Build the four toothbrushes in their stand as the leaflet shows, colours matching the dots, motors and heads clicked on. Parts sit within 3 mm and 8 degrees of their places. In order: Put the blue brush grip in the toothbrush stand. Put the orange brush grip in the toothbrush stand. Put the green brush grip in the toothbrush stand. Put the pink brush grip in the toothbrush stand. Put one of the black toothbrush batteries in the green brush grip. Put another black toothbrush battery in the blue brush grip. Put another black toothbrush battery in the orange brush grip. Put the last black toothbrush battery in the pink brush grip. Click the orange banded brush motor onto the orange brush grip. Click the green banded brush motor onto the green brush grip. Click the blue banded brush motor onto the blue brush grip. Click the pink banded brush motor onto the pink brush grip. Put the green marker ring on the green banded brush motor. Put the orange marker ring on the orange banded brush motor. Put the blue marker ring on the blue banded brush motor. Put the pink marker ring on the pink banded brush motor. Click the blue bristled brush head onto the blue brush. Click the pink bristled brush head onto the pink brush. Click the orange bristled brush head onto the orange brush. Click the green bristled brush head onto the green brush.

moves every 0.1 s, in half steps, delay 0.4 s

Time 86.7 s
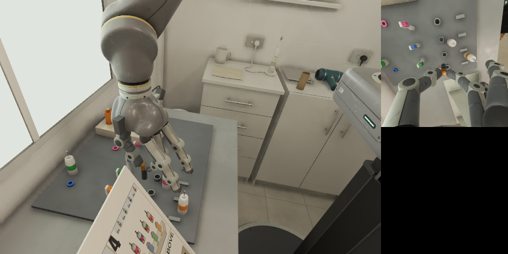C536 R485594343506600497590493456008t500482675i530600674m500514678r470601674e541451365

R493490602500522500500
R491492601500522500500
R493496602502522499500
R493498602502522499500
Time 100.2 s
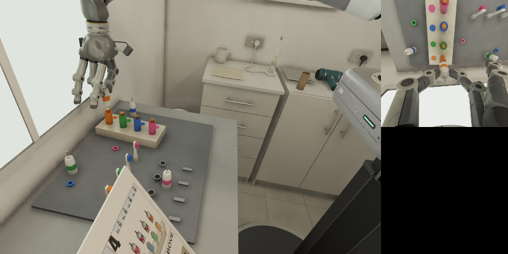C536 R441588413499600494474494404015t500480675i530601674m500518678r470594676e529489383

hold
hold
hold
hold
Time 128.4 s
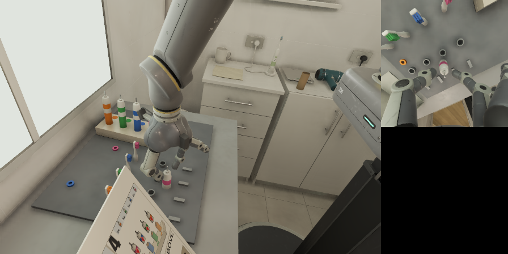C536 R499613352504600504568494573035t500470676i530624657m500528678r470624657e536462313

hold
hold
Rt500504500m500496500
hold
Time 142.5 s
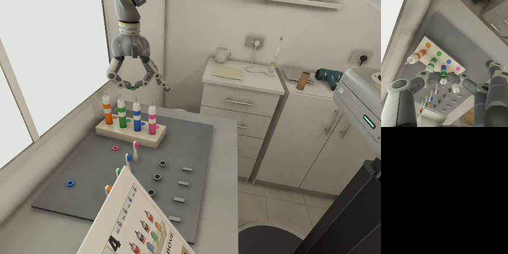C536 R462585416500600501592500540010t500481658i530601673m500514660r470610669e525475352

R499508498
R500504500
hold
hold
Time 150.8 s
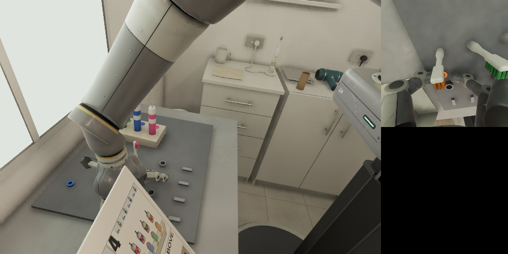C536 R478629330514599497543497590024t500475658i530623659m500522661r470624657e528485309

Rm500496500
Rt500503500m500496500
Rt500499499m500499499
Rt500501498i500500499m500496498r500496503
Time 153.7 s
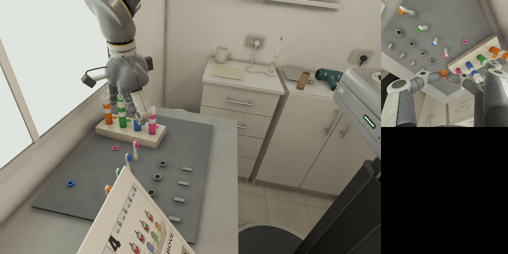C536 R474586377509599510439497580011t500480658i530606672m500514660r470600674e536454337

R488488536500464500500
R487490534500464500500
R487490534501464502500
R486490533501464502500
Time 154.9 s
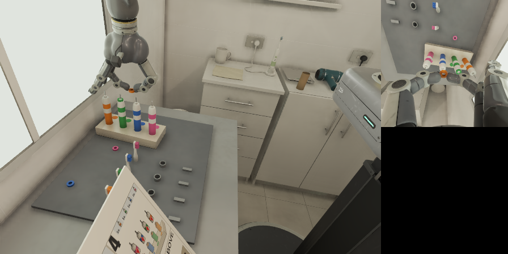C536 R466578400498599514400497506011t500480658i530606672m500514660r470600674e539451357

R480496518500464500500
R480498518500464500500
R477496517501464502500
R476496515501462502500
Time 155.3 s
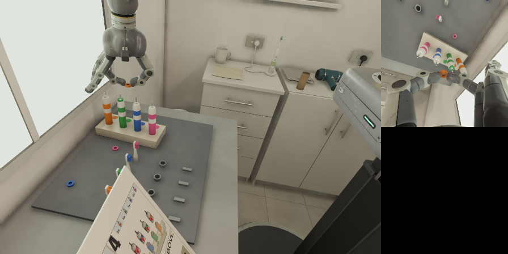C536 R462577405494599513403497478011t500480658i530606672m500514660r470600674e540452364

R477498513500462500500
R476500511500464500500
R475500509500464500500
R475500509500464500500
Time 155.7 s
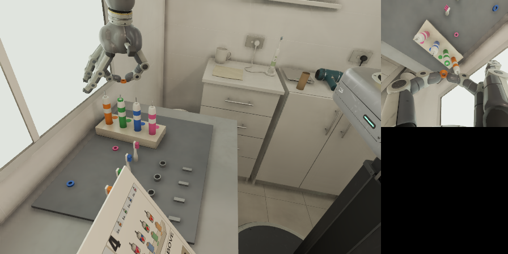C536 R456576409490599510414497448011t500480658i530606672m500514660r470600674e540455371

R473502508499464503500
R480504505499472503500
R492502501
R498498501500498500500
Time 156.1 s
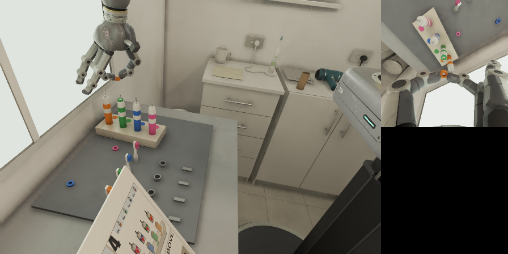C536 R451576411488599508430497428011t500480658i530606672m500514660r470600674e540458375

hold
hold
R487504501500484500500
R476508500500468500500
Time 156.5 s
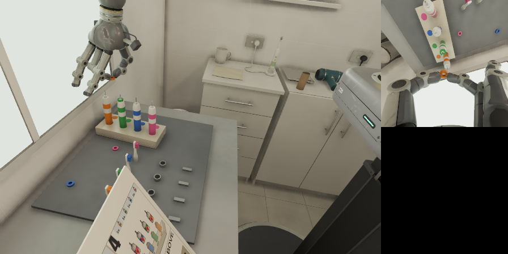C536 R447576412486599505446497416011t500480658i530606672m500514660r470600674e539462379

R472514502500464500500
R474516501500468500500
R480522500501478502500
R489528500501488502500
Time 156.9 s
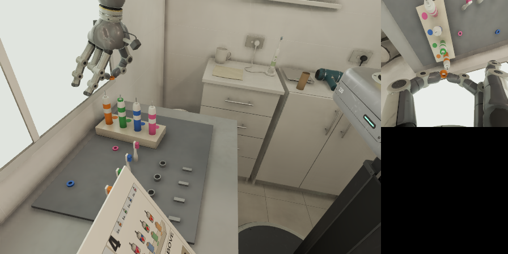C536 R445577413486599504453497412011t500480658i530606672m500514660r470600674e538465381

R496524500
R500514500500498500500
hold
R500502500
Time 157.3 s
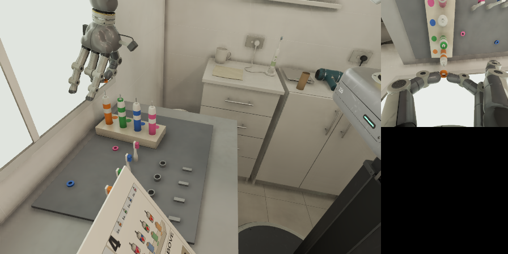C536 R441580413486599501471497404011t500480658i530606672m500514660r470600674e536471383

hold
hold
hold
hold
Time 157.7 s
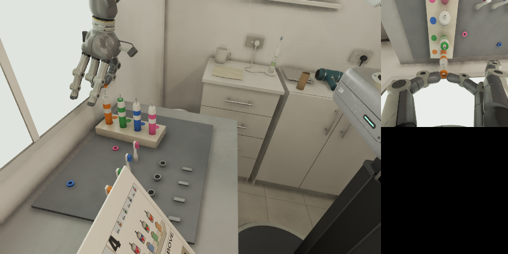C536 R440584413486599501474497404011t500480658i530606672m500514660r470600674e535474384

hold
R500506500
R499514498
R499520498
R500522500
R501522502
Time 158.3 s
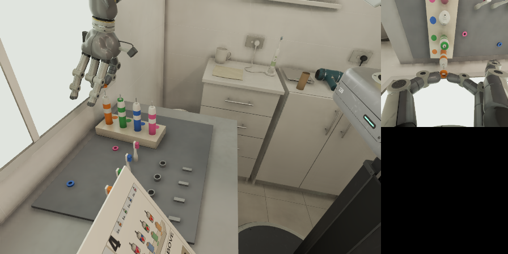C536 R440584413486599501474497404011t500480658i530606672m500514660r470600674e535474384

R500520500
R500514500
R500510500
R500508500
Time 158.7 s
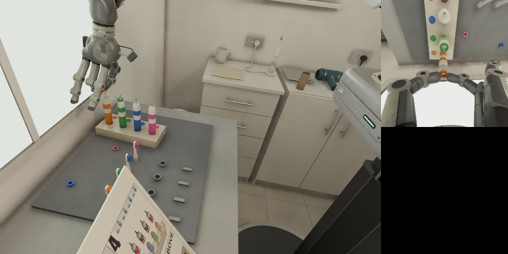C536 R440589413486599501474497404011t500480658i530606672m500514660r470600674e534477384

R500506500
R500506500
hold
R500504500
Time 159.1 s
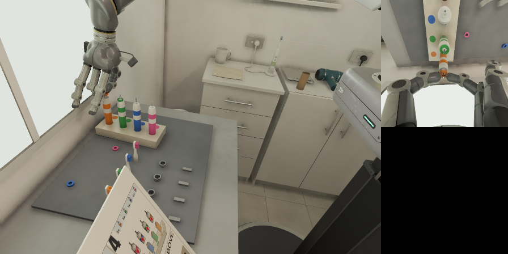C536 R440592413486599501474497404011t500480658i530606672m500514660r470600674e533478384

R500504500
hold
hold
hold
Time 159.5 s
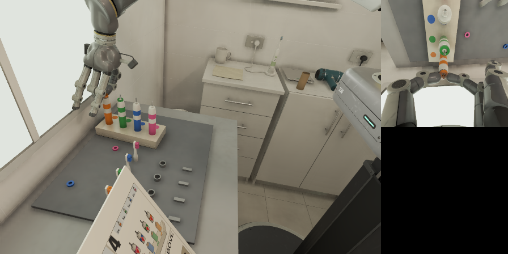C536 R440593413486599501474497404011t500480658i530606672m500514660r470600674e533479385

Rt500502499i500503498m500498499
Rt500499500i500501500m500499500
Rt500498500m500502500
Rt500497500m500503500
Rt500495500i500502499m500507500r500502499
Ri500510493m500507500r500513493
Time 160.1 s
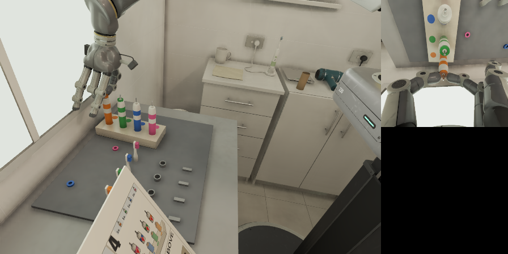C536 R440593413486599501474497404011t500480658i530605672m500514660r470600674e533479385

Ri500512491r500516490
Rt500499500i500513490r500516489
Ri500510492r500513490
Ri500508494r500510493
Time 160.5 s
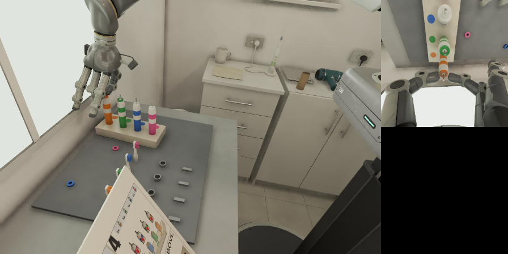C536 R440593413486599501474497404021t500476658i530608670m500520660r470603672e533479385

hold
Ri500502498r500503497
R500488500r500501499
R501470497i500502498
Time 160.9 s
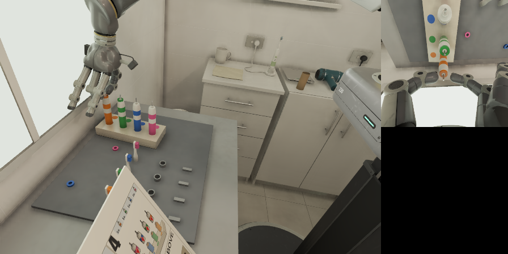C536 R440593413486599501474497404024t500475658i530621660m500522660r470619661e533479385

R499458487i500503497
R497456473499502498500
R495472450500504496500
R490494425499504494500
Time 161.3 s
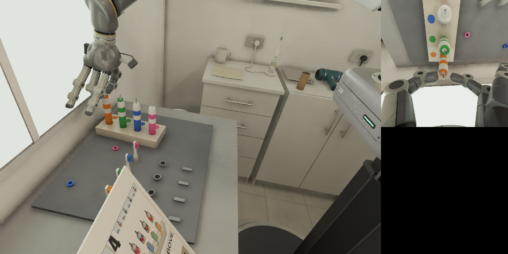C536 R440592413486599501474497404024t500475658i530622659m500522660r470624657e533479385

R490518410499504494500i500504496
R488534406499506494500
R488544406499506494500
R489550408499504494500
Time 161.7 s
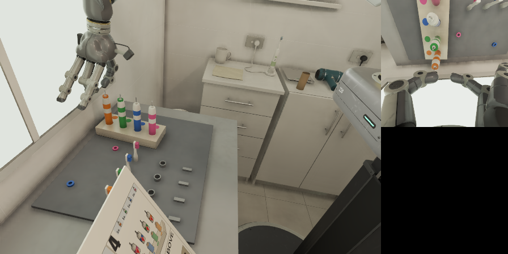C536 R439585402488599501472497404024t500475658i530622659m500522660r470624657e533473378

R490552410500504496500
R492556414500506496500
R490558415500506496500
R490560415498504496500
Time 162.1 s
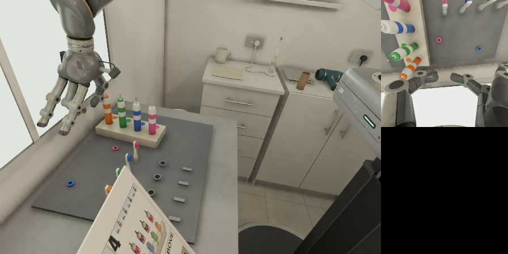C536 R436592384492600501468498405024t500475658i530622659m500522660r470624657e529476370

R492560418498504496500
R491556427498504496500
R492548440498502496500
R496536458499502498500
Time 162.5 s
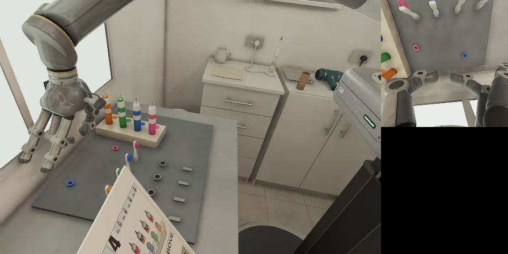C536 R434607362497600501464500407024t500475658i530622659m500522660r470624657e522488357

R498524477
R499514492
R500510500
hold
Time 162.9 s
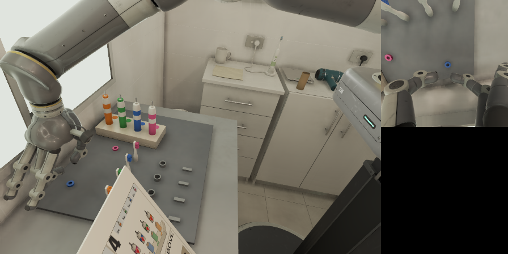C536 R433617350500600500461500408024t500475658i530622659m500522660r470624657e519498351

hold
hold
hold
R498508501
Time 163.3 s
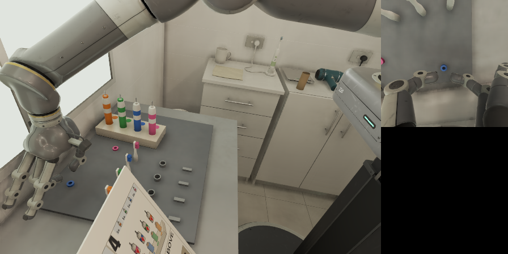C536 R432620348500600500461500408024t500475658i530622659m500522660r470624657e519502349

R498518501
R500526500
R501528502
R498526501
R500524500
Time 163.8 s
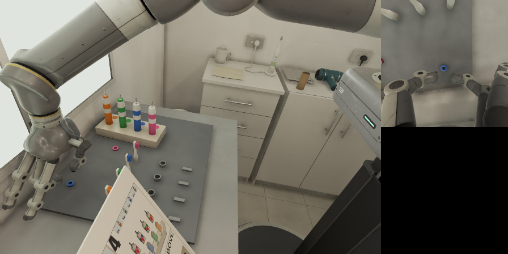C536 R432621348500600500461500408024t500475658i530622659m500522660r470624657e518504349

R500516500
R502510499
R500506500
hold
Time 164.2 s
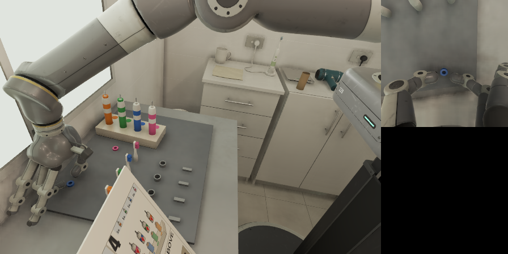C536 R432627348500600500461500408024t500475658i530622659m500522660r470624657e518510349

hold
R500500500
hold
hold
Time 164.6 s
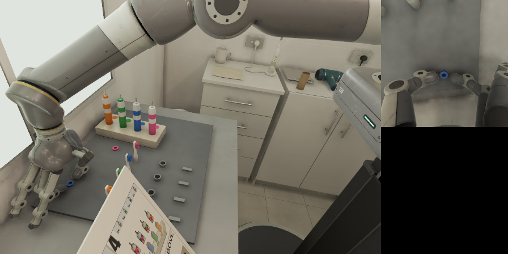C536 R432629348500600500461500408024t500475658i530622659m500522660r470624657e518511349

Rt500505500i500503498m500496500
Rm500495500
Rt500505500
Rt500504500m500495500
Rt500503500m500495500
Rt500503500m500495500
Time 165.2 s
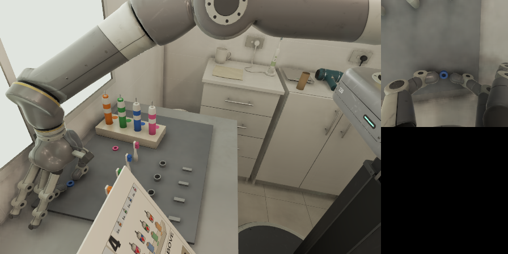C536 R432629348500600500461500408019t500478658i530623658m500520660r470624657e518511349

Rt500504499m500495500
Rt500500499i500499501m500499499
Rt500502498i500494505m500496497r500494505
Ri500493506r500493506
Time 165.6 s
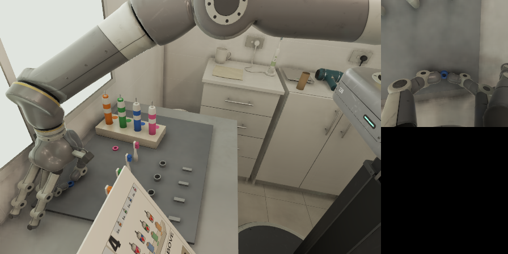C536 R432629348500600500461500408011t500481658i530624657m500515660r470624657e518511349

R500498500t500503498i500492506m500495498r500493506
R500484500i500492506r500492506
R501466502i500492506r500492506
R502444504i500492505r500492506
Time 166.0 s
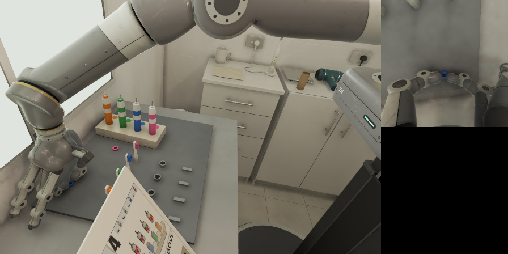C536 R432629348500600500461500408010t500481658i530622659m500515660r470622659e518511349

R506426508500502500500i500492505r500492505
R513416523499508498500i500492505r500493504
R524416539499514498500i500493504
R534424557499518498500i500493504r500495503
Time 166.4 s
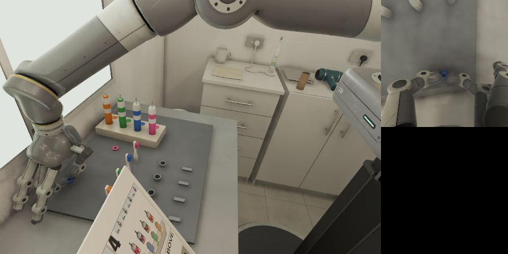C536 R432622348499600500461500408010t500481658i530611667m500514660r470612667e518504349

R541432567499520498500r500495503
R544444572501524497500
R545450576501526497500
R547456580499526498500
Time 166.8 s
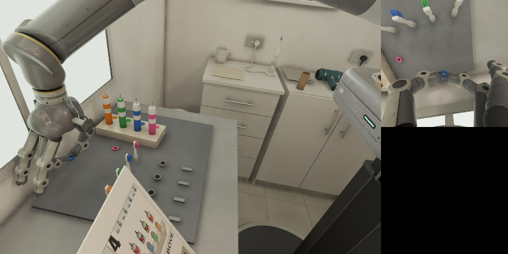C536 R437604356499600500453499412010t500481658i530602672m500514660r470605671e522484354

R548460582499526498500
R549466583499526498500
R549468583499526498500e529462526
R549472583499526498500
